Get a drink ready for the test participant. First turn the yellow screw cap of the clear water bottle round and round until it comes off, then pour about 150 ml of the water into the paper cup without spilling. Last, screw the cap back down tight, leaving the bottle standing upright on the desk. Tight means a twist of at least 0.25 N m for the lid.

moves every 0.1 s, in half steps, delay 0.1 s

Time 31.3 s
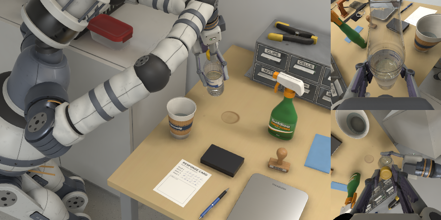C542 R537727576516593533480470593030e494689500 L543760586532571437405524479057e460716642

R498504501514592533500
R498502501512580530500e497498502
R498502501512570525500
R500502500510558522500
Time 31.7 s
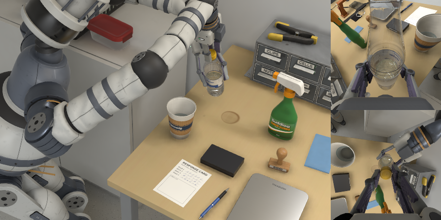C542 R536727576516593533548463580030e492687500 L543760585532571437405524479057e460716642

R500502500508550518500
R501502502506538515500
R499502503503528510500
R500502500503516505500
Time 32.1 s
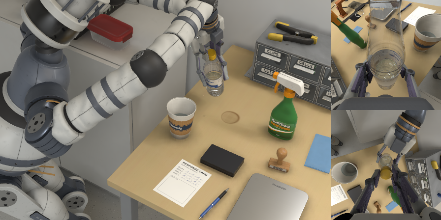C542 R536727576516593533576467556030e492686501 L542760586530571437405523480057e460716642

hold
R500502500
hold
hold
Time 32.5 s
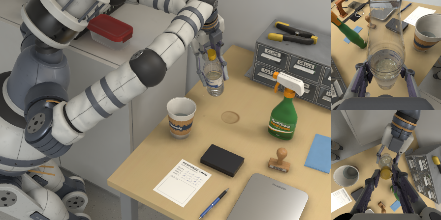C542 R536727576516593533580468551030e491685500 L543760585531571437405524481057e460716642

hold
hold
R501502502501502502520
hold
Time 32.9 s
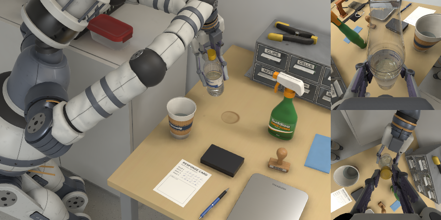C542 R536727576516593533580468551030e491685500 L542760586531571437405524481057e460716642

hold
R500502500
hold
hold
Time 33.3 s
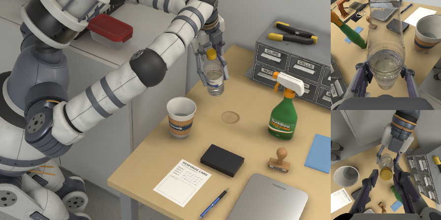C542 R536727576516593533580468550050e492686501 L543760585532571437405524479057e460716642

R499496498
R497486495
R496472486499500498500
R496456472500502493500
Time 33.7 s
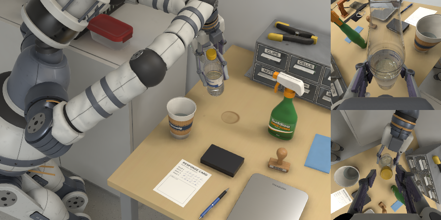C542 R536726575516593533581468550050e491685500 L543760586532571437405524479057e460716642

R498448460502504487500
R503454450503508477500e483466434 L497498499497498502500
R508468442504510470500e480468421 L492496498494494501500
R514482436503512466500e480476412 L485494495488490503500
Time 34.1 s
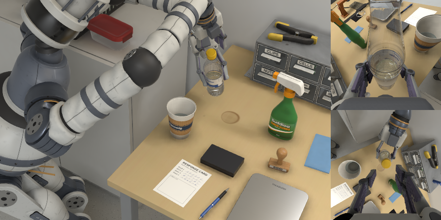C542 R536717568525591534579460547050e488679491 L542760586532571437405523479057e460716642

R517494433503512466500e487492413 L480492493483488503500
R519506436504510470500e499512418 L480496493480486505500
R520514442504508475500e506526430 L480500493478484506500
R516514456502506483500e508526449 L480504493478484506500
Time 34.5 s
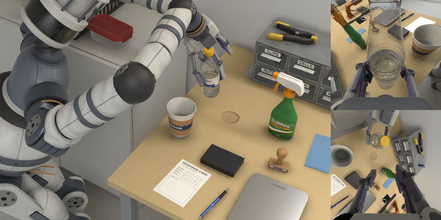C542 R539715555549580534570441539050e486677473 L539759584536564432407518468057e455717647

R509510472500504488500e505518469 L480508493481484506500
L481512495481484506500
R501504495 L484520496480484509500
L486528496482486508500
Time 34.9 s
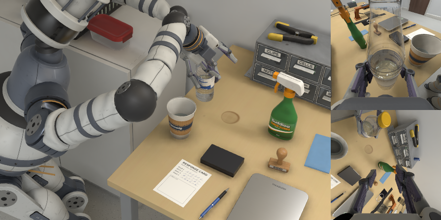C542 R542717548558575533565433536050e486681466 L535761583542556428411509455057e450720652

R500500500 L489532497485490506500
L492532498492494502500
L495528499
L497518499
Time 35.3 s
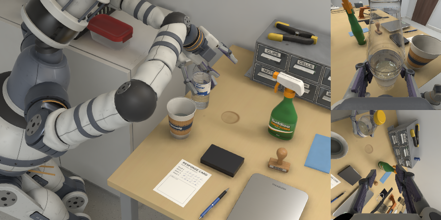C542 R542718548557575533566434537050e486681466 L533767582545550426415500448057e447725654

L500510500
hold
L500502500
hold
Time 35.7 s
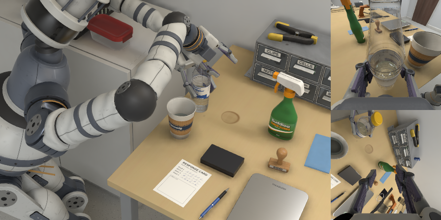C542 R542717548557575533565434537050e486681466 L533769582545550426415500448057e447727654

hold
hold
L500500500
hold
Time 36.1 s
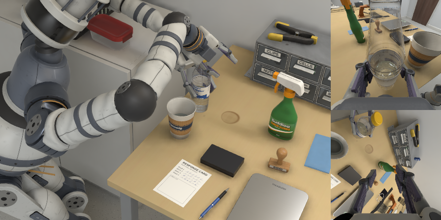C542 R542718548557575533566434537050e486681466 L533769582545550426415500448057e447727654

hold
hold
hold
hold
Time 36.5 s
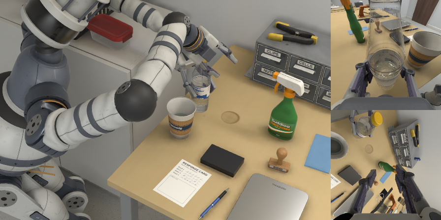C542 R542718548557575533566434537050e486681466 L533769582545550426415500448057e447726654

hold
hold
L500500500500500500540
L500500500500500500540
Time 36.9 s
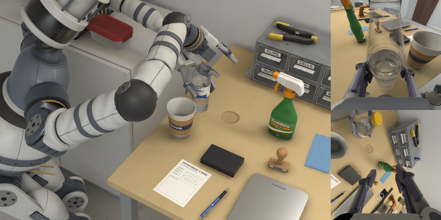C542 R542718548557575533566434537050e486681466 L533769582545550426415500448057e447726654

L500500500500500500540
L500500500500500500540
L500500500500500500540
L500500500500500500532
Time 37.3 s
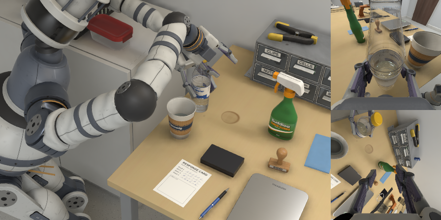C542 R542718548557575533566434537050e486681466 L533769582545550426415500448068e447726654

hold
hold
hold
L498498504
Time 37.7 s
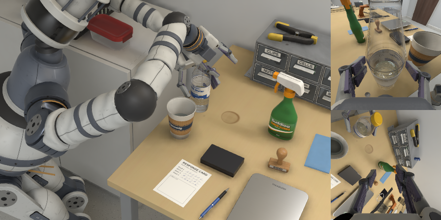C542 R542718548557575533566434537050e486681466 L533769582545550426415500448100e447726654

L494494510
L487486521
L479476535
L471466546
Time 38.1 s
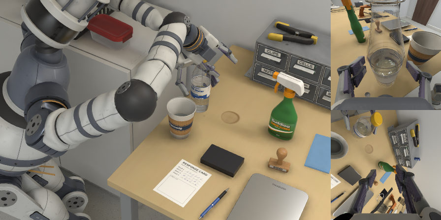C542 R542718548557575533566434537050e486681466 L531768584545550426415500448100e446726655

L466458554
L465454559
L464450558
L466452554
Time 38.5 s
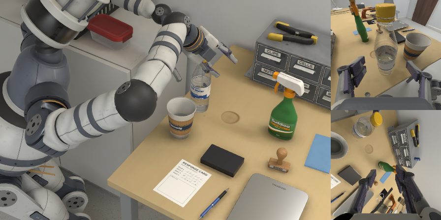C542 R542718548557575533566434537050e486681466 L525760595546550426415500447100e436723660

L471456546
L479466535
L486474524
L491486512
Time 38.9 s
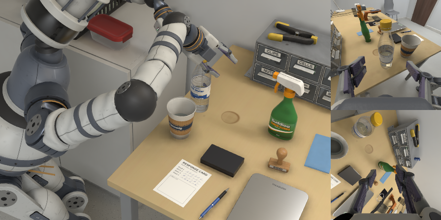C542 R542718548557575533566434537050e486681466 L519751605546550426415500447100e426721663

hold
hold
hold
hold
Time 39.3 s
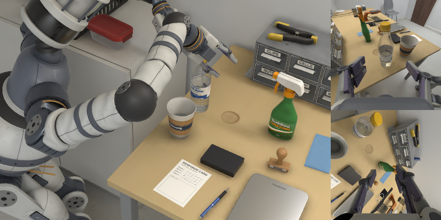C542 R542718548557575533566434537050e486681466 L518750606545550426415500448100e426720663

hold
hold
hold
hold
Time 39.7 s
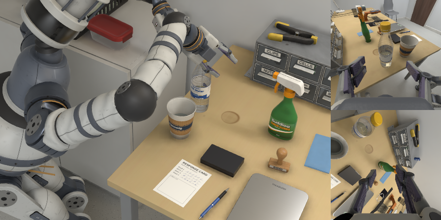C542 R542718548557575533566434537050e486681466 L518750606545550426415500448100e426720663

hold
hold
hold
hold
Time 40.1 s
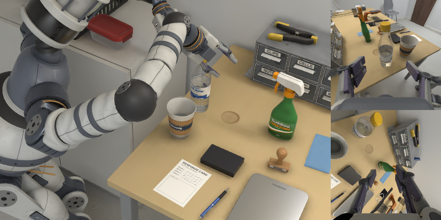C542 R542718548557575533566434537050e486681466 L518750606545550426415500448100e426720663

hold
hold
hold
hold
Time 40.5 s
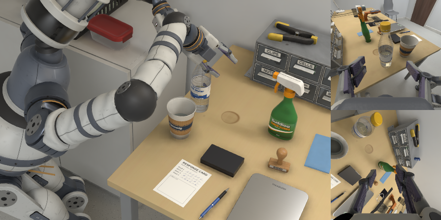C542 R542718548557575533566434537050e486681466 L518750606545550426415500448100e426720663

done
